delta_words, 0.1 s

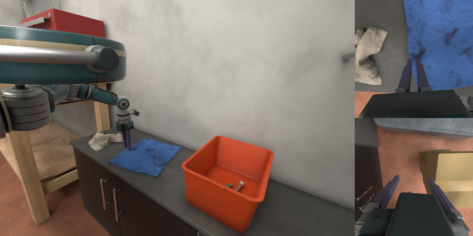R -223 316 54, 0 100 0, -57 0 -82, 80. L -240 404 734, 3 100 6, 90 0 -44, 12. Camera 433, 2 31 95, 100 -5 0

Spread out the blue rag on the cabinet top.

R away 1 L right 16 up 21 away 33 tipaway 4 ccw 5 tipright 1 open 18
